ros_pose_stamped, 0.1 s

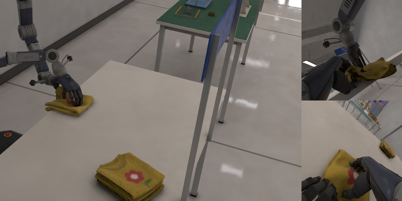R 543 -23 22, -3 -1 -100, 100 -8 -3, 78, tips 15 1 125, 21 94 125, 4 94 125, -12 88 122, -28 90 109. L 474 24 21, 82 -41 -39, -37 14 -92, 23, tips 16 -31 122, 21 -68 124, 4 -71 124, -12 -71 122, -28 -74 109. Base. Camera 1479 -1483 1051, -29 82 -50, 91 39 11
right_pose: {position: {x: 0.5431, y: -0.0232, z: 0.0224}, orientation: {x: -0.734, y: -0.679, z: 0.013, w: 0.007}}
right_gripper: {position: 0.0781}
right_thumb: {thumb_x: 0.0152, thumb_y: 0.0007, thumb_z: 0.1245}
right_index: {index_x: 0.0212, index_y: 0.0938, index_z: 0.1252}
right_middle: {middle_x: 0.0045, middle_y: 0.0938, middle_z: 0.1250}
right_ring: {ring_x: -0.0121, ring_y: 0.0884, ring_z: 0.1218}
right_little: {little_x: -0.0280, little_y: 0.0899, little_z: 0.1090}
left_pose: {position: {x: 0.4741, y: 0.0241, z: 0.0207}, orientation: {x: -0.453, y: 0.700, z: -0.475, w: 0.282}}
left_gripper: {position: 0.0234}
left_thumb: {thumb_x: 0.0163, thumb_y: -0.0310, thumb_z: 0.1217}
left_index: {index_x: 0.0207, index_y: -0.0675, index_z: 0.1240}
left_middle: {middle_x: 0.0039, middle_y: -0.0712, middle_z: 0.1241}
left_ring: {ring_x: -0.0124, ring_y: -0.0713, ring_z: 0.1218}
left_little: {little_x: -0.0276, little_y: -0.0737, little_z: 0.1090}
base: {forward: 0.0000, left: 0.0000, turn_left: 0.000}

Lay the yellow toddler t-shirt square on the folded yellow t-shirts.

right_pose: {position: {x: 0.5430, y: -0.0233, z: 0.0219}, orientation: {x: -0.734, y: -0.679, z: 0.014, w: 0.008}}
right_gripper: {position: 0.0775}
right_thumb: {thumb_x: 0.0152, thumb_y: 0.0010, thumb_z: 0.1247}
right_index: {index_x: 0.0211, index_y: 0.0942, index_z: 0.1253}
right_middle: {middle_x: 0.0044, middle_y: 0.0937, middle_z: 0.1251}
right_ring: {ring_x: -0.0121, ring_y: 0.0883, ring_z: 0.1218}
right_little: {little_x: -0.0280, little_y: 0.0900, little_z: 0.1093}
left_pose: {position: {x: 0.4742, y: 0.0242, z: 0.0203}, orientation: {x: -0.453, y: 0.700, z: -0.475, w: 0.282}}
left_gripper: {position: 0.0420}
left_thumb: {thumb_x: 0.0150, thumb_y: -0.0179, thumb_z: 0.1246}
left_index: {index_x: 0.0212, index_y: -0.0751, index_z: 0.1256}
left_middle: {middle_x: 0.0039, middle_y: -0.0758, middle_z: 0.1254}
left_ring: {ring_x: -0.0124, ring_y: -0.0762, ring_z: 0.1218}
left_little: {little_x: -0.0276, little_y: -0.0780, little_z: 0.1090}
base: {forward: 0.0001, left: 0.0000, turn_left: 0.000}
